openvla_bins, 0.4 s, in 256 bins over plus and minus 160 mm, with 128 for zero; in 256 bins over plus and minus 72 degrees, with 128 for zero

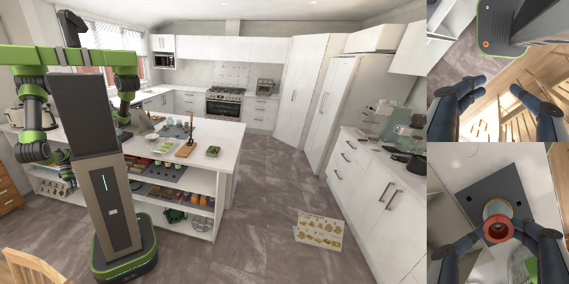R -922 -164 1697, -5 90 43, -57 32 -76, 41, tips 0 -29 144, 12 30 146, -12 29 146. L -942 314 1192, -4 90 43, 46 40 -79, 40, tips 0 29 145, 12 -28 146, -12 -28 146. Base. Camera 1675, 4 -90 -44

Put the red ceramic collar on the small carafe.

128 121 126 128 128 128 53 128 128 128 128 128 128 128 128 128 128 128 128 128 128 128 81 128 128 128 128 128 128 128 128 128 128 128 128
